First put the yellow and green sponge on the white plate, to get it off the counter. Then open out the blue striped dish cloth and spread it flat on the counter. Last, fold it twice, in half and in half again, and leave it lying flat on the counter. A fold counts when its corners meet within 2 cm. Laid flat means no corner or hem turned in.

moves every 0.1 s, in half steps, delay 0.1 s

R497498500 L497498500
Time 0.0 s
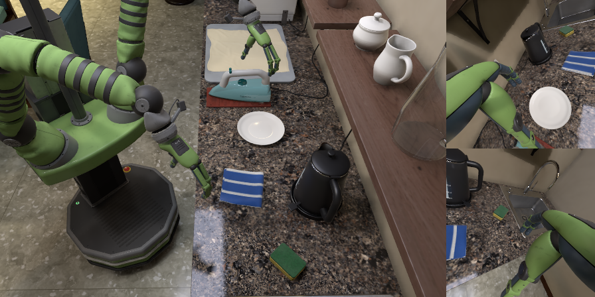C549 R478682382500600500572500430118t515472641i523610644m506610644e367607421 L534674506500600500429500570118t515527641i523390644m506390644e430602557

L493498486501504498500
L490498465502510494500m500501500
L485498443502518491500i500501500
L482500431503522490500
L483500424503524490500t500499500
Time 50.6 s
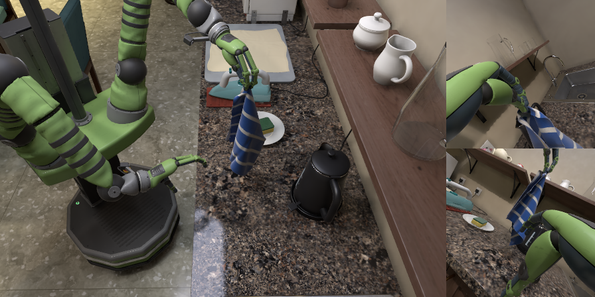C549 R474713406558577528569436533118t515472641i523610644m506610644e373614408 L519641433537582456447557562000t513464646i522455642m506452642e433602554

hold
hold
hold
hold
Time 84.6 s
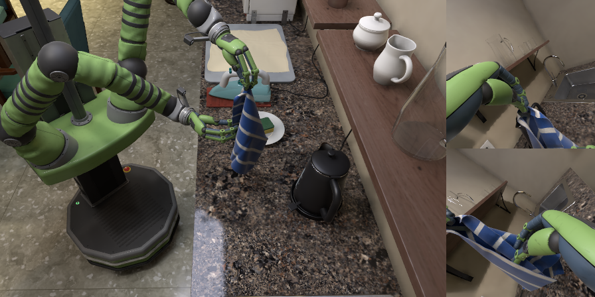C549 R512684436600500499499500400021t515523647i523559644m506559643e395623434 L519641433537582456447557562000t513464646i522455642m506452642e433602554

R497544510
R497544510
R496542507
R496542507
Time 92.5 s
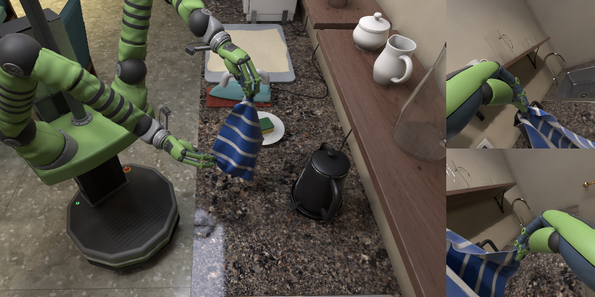C549 R493692408591541497512466407000t512537645i522543644m507549646e376611424 L521647430539582457445557561000t513464646i522455642m506452642e435602550

R472456459476496529500i495483490 L501510493
R475454458476496529500 L501510493500498500500
R476452460474496528500 L501510493
R478450461474496528500t505531494i493485492m498485493 L501510493501498498500
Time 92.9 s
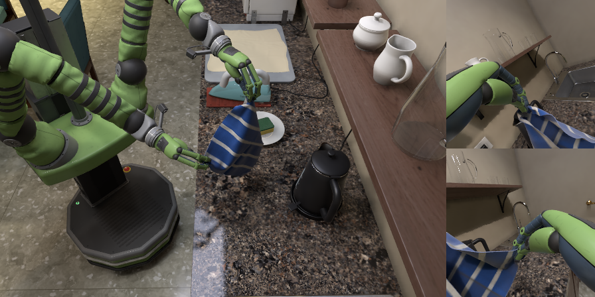C549 R489687401583555492520457412000t512537645i525541643m507549646e366606423 L521649429539582458444557560000t513464646i522455642m506452642e436602549

R479450462473496530500 L501510493
R481450466476496529500 L502510494500498500500
R483450468476496529500t507531494i495483491 L502510494
R484448469477498528500i496483490 L504510493500496500500
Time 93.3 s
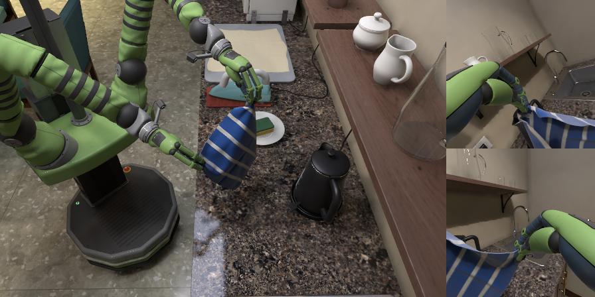C549 R485680394574566486530449419000t510538645i521542644m505549646e358603424 L522651428540582459444557560000t513464646i522455642m506452642e437601547

R486448473477498528500 L502508491
R489448475477498528500i494485491 L501508493
R491450477478496526500 L501508493498498499500
R494454479478496523500i494484491 L499510494
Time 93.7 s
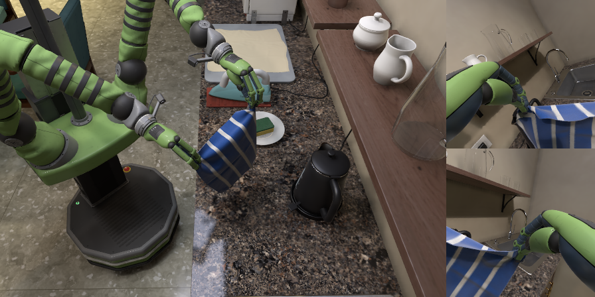C549 R483672389563574478539445426000t511538645i523541644m506549646e353601425 L523653426540582459443557559000t513464646i522455642m506452642e439602545

R494454479478496523500 L501510496
R495456481479498522500 L500508497500498500500
R496456483481498523500 L500508497
R499456486483498520500i493486491 L500506497
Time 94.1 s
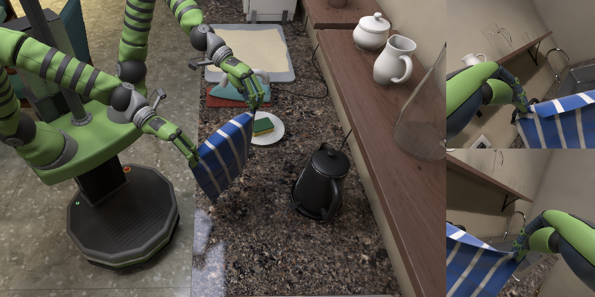C549 R482666385554579470548442434000t511538645i524540643m506549646e351600426 L523655425541582459442558558000t513464646i522455642m506452643e439602544

R500458487483498520500 L500506497
R500462490485498519500 L500504497
R500466490486498517500i493488493m500484492 L500504497500498500500
R499476494 L500504497
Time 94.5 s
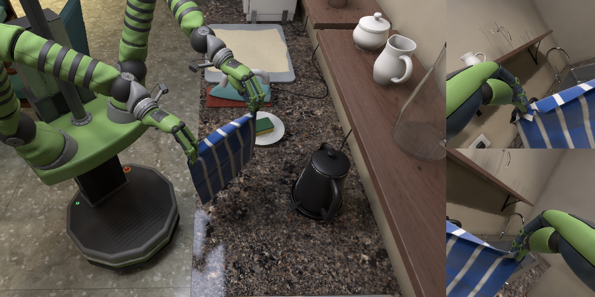C549 R482659383545581463555442440000t511538645i525539643m506549646e350600427 L524656425541582459442557558000t513464646i522455642m506452643e440602543

Ri493487492
Ri496484491
hold
Ri493486492
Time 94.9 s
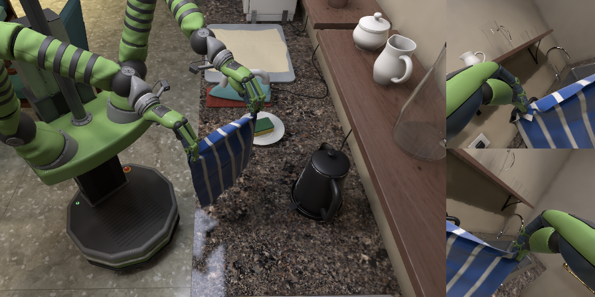C549 R482657382541582460558443442000t511538645i524540643m508550647e351600427 L524657424541582460442557557000t513464646i522455642m506452643e440602543

R496498499
Ri493486492
hold
Rt506531493
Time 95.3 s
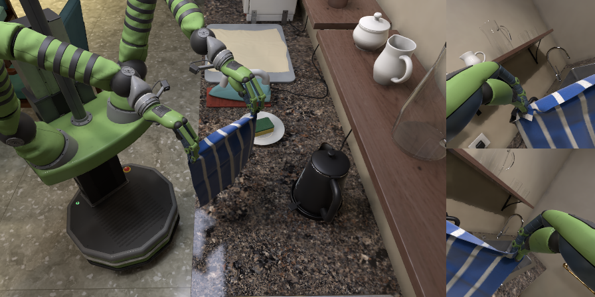C549 R482657382541582460558443442000t511538645i525539643m508550647e351600427 L524657424541582460441557557000t513464646i522455642m506452643e440602543

hold
Ri494485491
Ri494484491m497482490
Rt507532493
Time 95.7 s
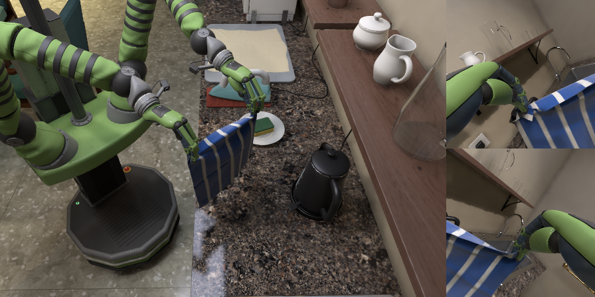C549 R482657382541582461558443442000t510539645i523540643m508551648e351600427 L524657424541582460442557557000t513464646i522455642m506452643e440602543

Rm498481490
Rt508532494
hold
hold
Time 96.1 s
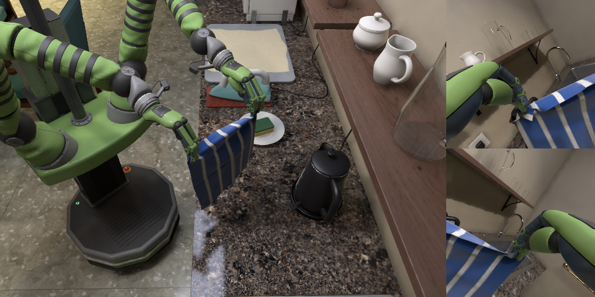C549 R482657382541582460558443442000t510539645i523540643m508551648e351600427 L524657424541582460442557557000t513464646i522455642m506452643e440602543

hold
hold
hold
hold
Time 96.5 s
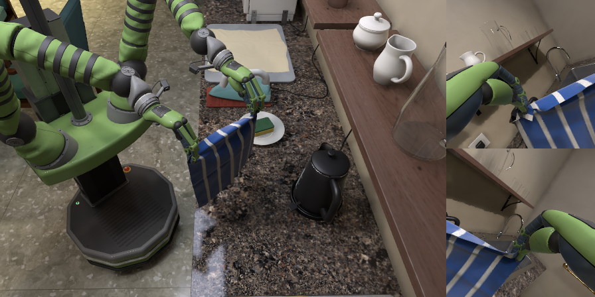C549 R482657382541582460558443442000t510539645i523540644m509551648e351600427 L524657424541582460442557557000t513464646i522455642m506452643e440602543

hold
hold
hold
hold
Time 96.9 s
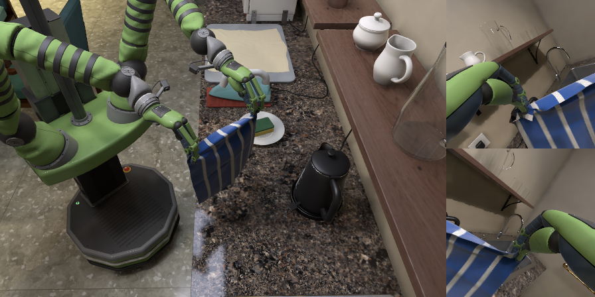C549 R482657382541582460558443442000t510538645i524541644m509551648e351600427 L524657424541582460442557557000t513464646i522455642m506452643e440602543

hold
hold
hold
hold
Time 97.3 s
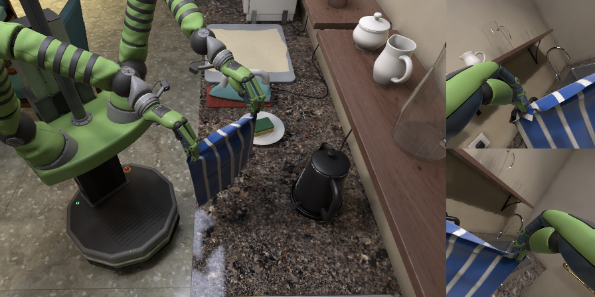C549 R482657382541582460558443442000t509538645i523540644m509551648e351600427 L524657424541582460442557557000t513464646i522455642m506452643e440602543

hold
hold
hold
hold
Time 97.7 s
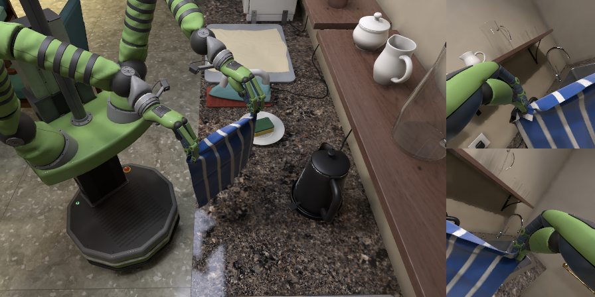C549 R482657382541582460558443442000t509538645i523540644m509551648e351600427 L524657424541582460442557557000t513464646i522455642m506452643e440602543

hold
hold
hold
hold
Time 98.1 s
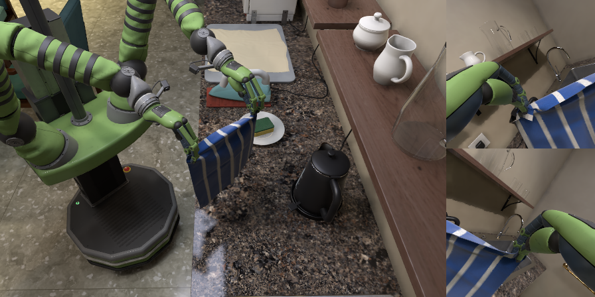C549 R482657382541582460558443442000t509538645i523540644m509551648e351600427 L524657424541582460442557557000t513464646i522455642m506452643e440602543

hold
hold
hold
hold
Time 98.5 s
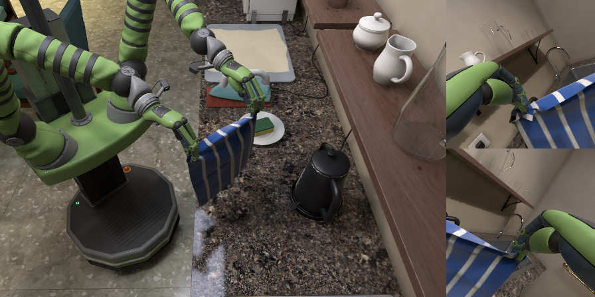C549 R482657382541582460558443442000t509538645i523540644m509550648e351600427 L524657424541582460442557557000t513464646i522455642m506452643e440602543

hold
hold
hold
hold
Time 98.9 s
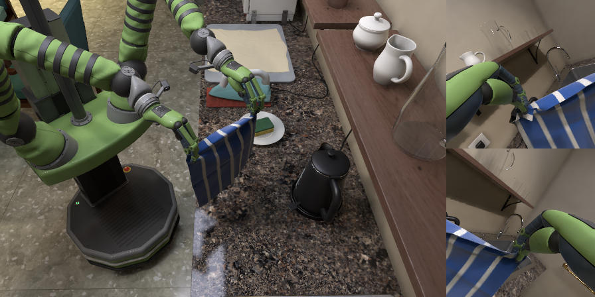C549 R482657382541582460558443442000t509538645i523540644m509550648e351600427 L524657424541582460442557557000t513464646i522455642m506452643e440602543

hold
hold
hold
hold
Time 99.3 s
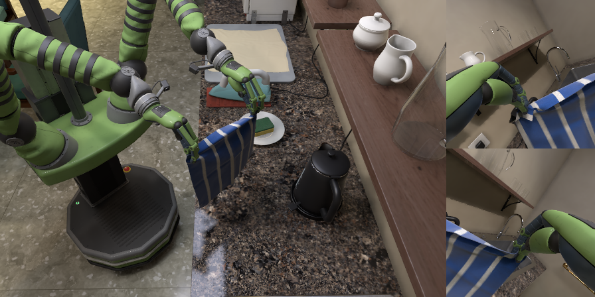C549 R482657382541582460558443442000t509538645i523540644m509550648e351600427 L524657424541582460442557557000t513464646i522455642m506452643e440602543

hold
hold
hold
hold
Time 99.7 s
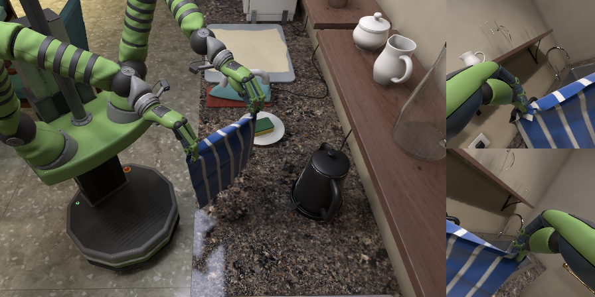C549 R482657382541582460558443442000t510537645i523540644m509550648e351600427 L524657424541582460442557557000t513464646i522455642m506452643e440602543

hold
hold
hold
hold
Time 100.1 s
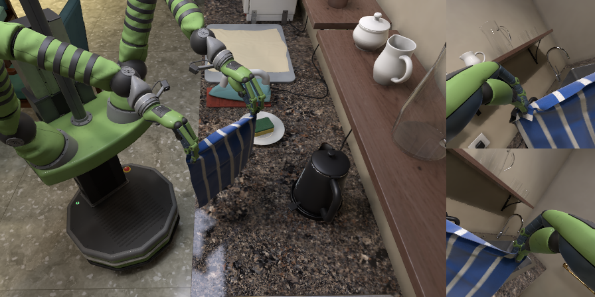C549 R482657382541582460558443442000t510537645i523540644m509550647e351600427 L524657424541582460442557557000t513464646i522455642m506452643e440602543

hold
hold
hold
hold
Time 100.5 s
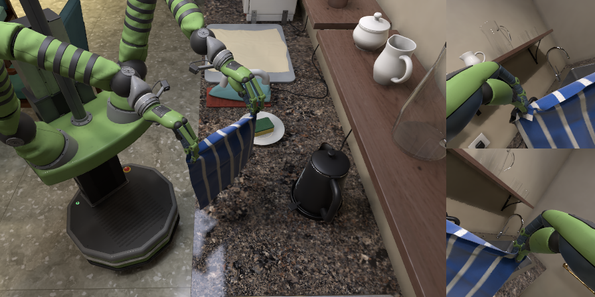C549 R482657382541582460558443442000t510537645i523540644m509550648e351600427 L524657424541582460442557557000t513464646i522455642m506452643e440602543

hold
hold
hold
hold
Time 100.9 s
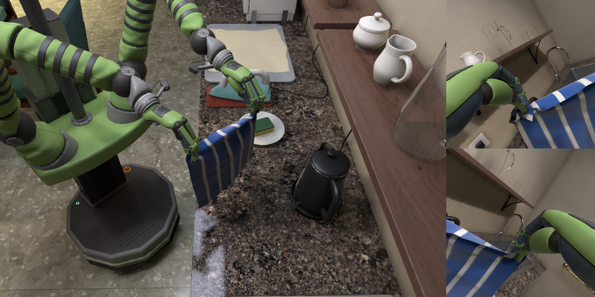C549 R482657382541582460558443442000t510538645i523540644m509550648e351600427 L524657424541582460442557557000t513464646i522455642m506452643e440602543

hold
hold
hold
hold
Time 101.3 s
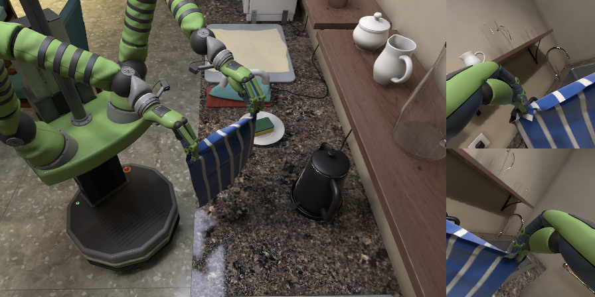C549 R482657382541582460558443442000t510538645i523540644m509550648e351600427 L524657424541582460442557557000t513464646i522455642m506452643e440602543

hold
hold
hold
hold
hold
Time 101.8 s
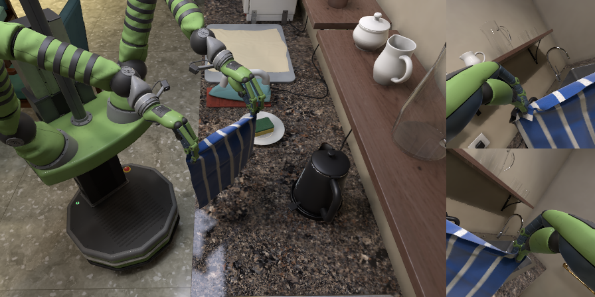C549 R482657382541582460558443442000t510538645i523540644m509550648e351600427 L524657424541582460442557557000t513464646i522455642m506452643e440602543

hold
hold
hold
hold
hold
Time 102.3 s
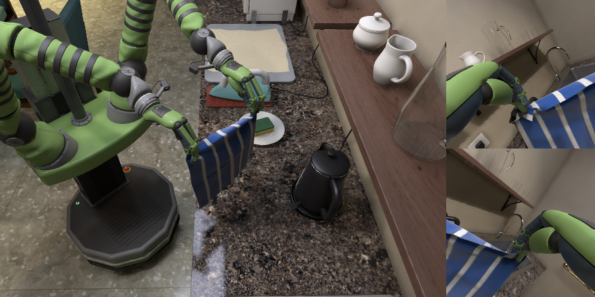C549 R482657382541582460558443442000t510538645i523540644m509550648e351600427 L524657424541582460442557557000t513464646i522455642m506452643e440602543

hold
hold
hold
hold
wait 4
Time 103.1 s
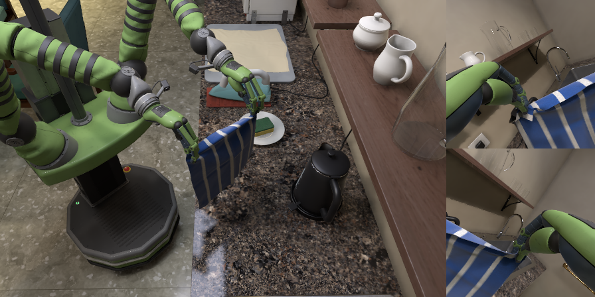C549 R482657382541582460558443442000t510538645i523540644m509550648e351600427 L524657424541582460442557557000t513464646i522455642m506452643e440602543

hold
hold
hold
hold
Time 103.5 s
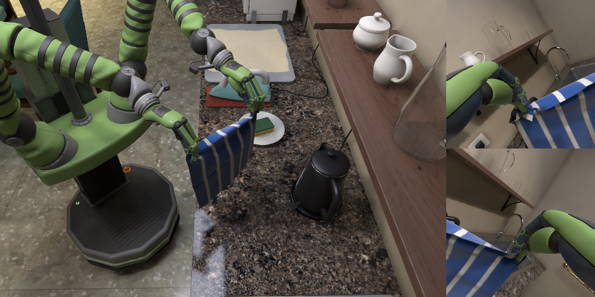C549 R482657382541582460558443442000t510538645i523540644m509550648e351600427 L524657424541582460442557557000t513464646i522455642m506452643e440602543

hold
hold
hold
hold
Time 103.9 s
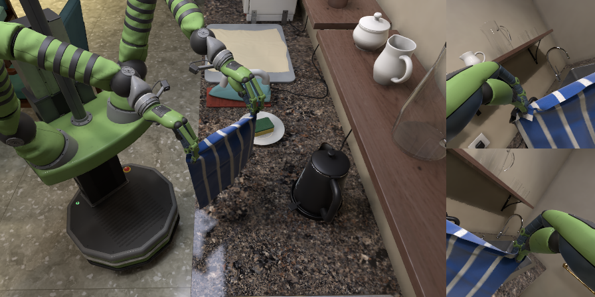C549 R482657382541582460558443442000t510538645i523540644m509550648e351600428 L524657424541582460442557557000t513464646i522455642m506452643e440602543

hold
hold
hold
hold
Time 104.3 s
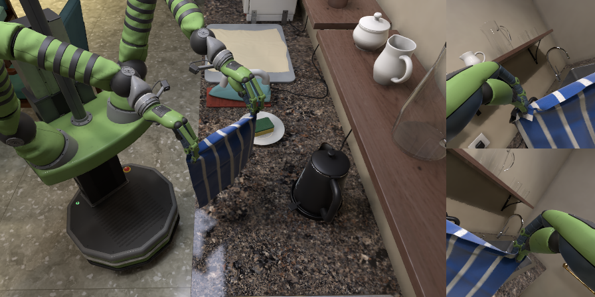C549 R482657382541582460558443442000t509538645i523540644m509551648e351600428 L524657424541582460442557557000t513464646i522455642m506452643e440602543

hold
hold
hold
hold
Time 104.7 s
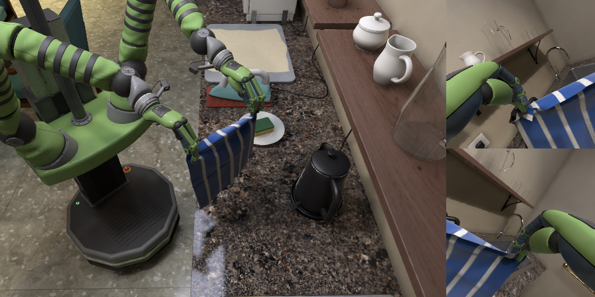C549 R482657382541582460558443442000t509538645i523540644m509551648e351600427 L524657424541582460442557557000t513464646i522455642m506452643e440602543

hold
hold
hold
hold
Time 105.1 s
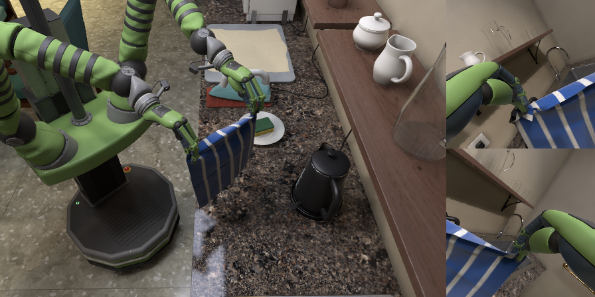C549 R482657382541582460558443442000t509538645i523540644m509551648e351600427 L524657424541582460442557557000t513464646i522455642m506452643e440602543

hold
hold
hold
hold
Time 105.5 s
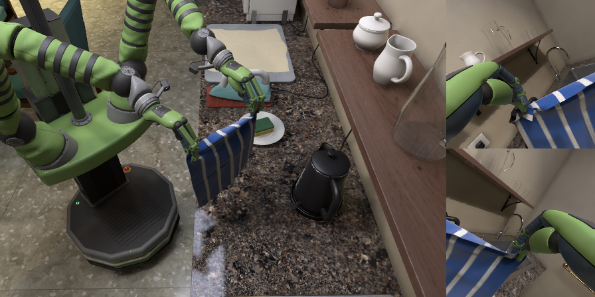C549 R482657382541582460558443442000t509538645i523540644m509551648e351600428 L524657424541582460442557557000t513464646i522455642m506452643e440602543

hold
hold
hold
hold
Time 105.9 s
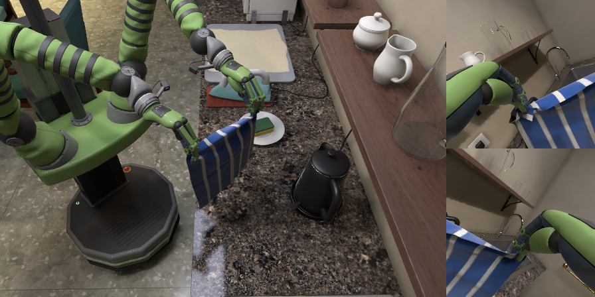C549 R482657382541582460558443442000t509538645i523540644m509551648e351600428 L524657424541582460442557557000t513464646i522455642m506452643e440602543

hold
hold
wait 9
R496500492499502502500 L505500491501502498500
R494502485497504500500 L509504476501506498500
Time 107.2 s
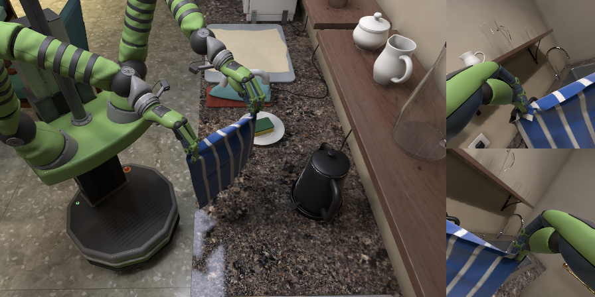C549 R482657382541582460558443442000t509538645i523540644m509551648e351600427 L524657424541582460442557557000t513464646i522455642m506452643e440602543

R493506476497506500500 L516508462501508498500
R494508472500508500500 L519510451500510500500
R494508469500508500500e515502504 L520510447498512499500
R494508469500510500500 L521510443498512499500
